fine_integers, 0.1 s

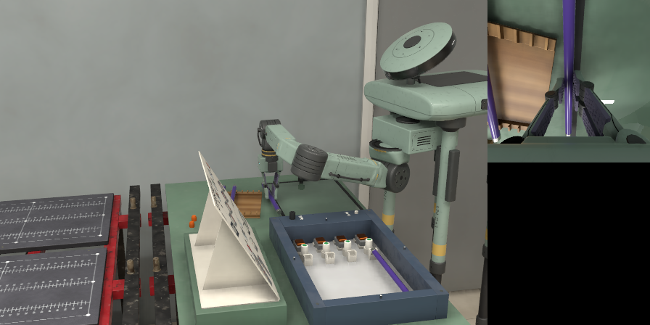R 518 -301 850, 0 -1 -100, -97 25 0, 15. Base. Camera 1448 1579 1675, -38 -87 -32, -91 41 -2
51796,-30055,84978,19210,-24806,51,1469,0,0,0

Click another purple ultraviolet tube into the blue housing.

51792,-30054,87706,19212,-24817,53,0,-6,-6,0
